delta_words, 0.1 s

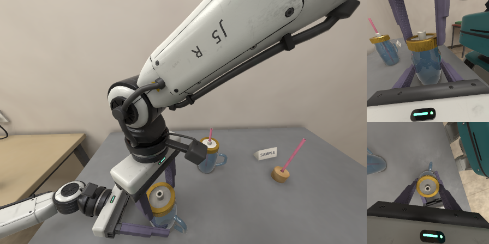R -58 324 156, 0 100 0, -53 0 -85, 74. L -47 411 155, 97 26 -4, -4 0 -100, 80. Base. Camera 463, 0 54 84, 100 0 0

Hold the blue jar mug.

R right 1 down 2 cw 15 close 8 L right 0 tipaway 0 close 8 B500500500
